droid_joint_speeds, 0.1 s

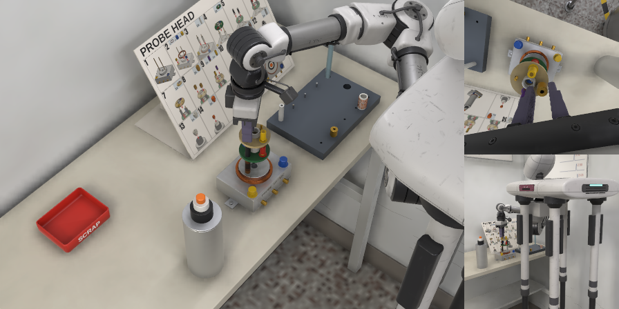R joints 54 95 -74 128 -76 99 -141, 598 64 193, 0 0 -100, -60 80 0, 23. Torso joints 687. Base. Camera -97 766 1258, 48 -45 -76, -70 -72 -1

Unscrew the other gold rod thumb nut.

[0.03, 0.25, -0.12, 0.01, 0.10, -0.24, 2.19, 0.79, 0.000, 0.000, 0.000, 0.00]
